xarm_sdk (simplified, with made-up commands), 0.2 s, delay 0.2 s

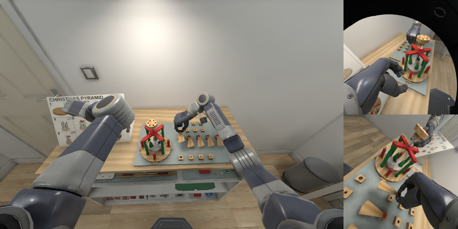R 556 -47 96, 0 0 -100, -4 100 0, 0, tips 15 37 123, 16 57 124, 7 45 63, -11 43 56, -22 42 51. L 497 255 152, -43 -44 -79, -72 70 0, 28, tips 15 -25 125, 24 -69 125, 7 -68 126, -10 -40 66, -22 -39 60. Base. Camera 119 1 621, 74 0 -67, 1 -100 0
right.set_servo_cartesian([556.2, -47.3, 96.1, 179.9, -0.2, -177.8])
right.set_gripper_position(0)
right.move_thumb(15.4, 37.1, 123.3)
right.move_index(16.1, 56.8, 124.2)
right.move_middle(6.8, 44.8, 62.8)
right.move_ring(-10.5, 42.6, 55.9)
right.move_little(-22.1, 42.1, 51.0)
left.set_servo_cartesian([497.3, 255.5, 151.8, -179.9, -38.1, -134.2])
left.set_gripper_position(251)
left.move_thumb(15.2, -25.1, 124.8)
left.move_index(24.2, -68.6, 125.3)
left.move_middle(6.6, -68.3, 125.7)
left.move_ring(-9.6, -40.1, 66.1)
left.move_little(-21.5, -39.4, 59.6)
base.move(0.0, 0.0, 0.0)

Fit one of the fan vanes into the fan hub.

right.set_servo_cartesian([556.1, -44.4, 149.5, 179.8, -0.2, -177.8])
right.move_thumb(16.6, 50.9, 117.9)
right.move_index(17.9, 43.8, 118.9)
right.move_ring(-10.7, 42.8, 55.5)
right.move_little(-21.7, 42.2, 51.2)
left.set_servo_cartesian([497.4, 255.4, 151.8, -180.0, -38.0, -134.2])
left.set_gripper_position(252)
left.move_thumb(15.4, -25.2, 124.8)
left.move_ring(-9.7, -40.1, 66.2)
left.move_little(-21.2, -39.4, 59.0)
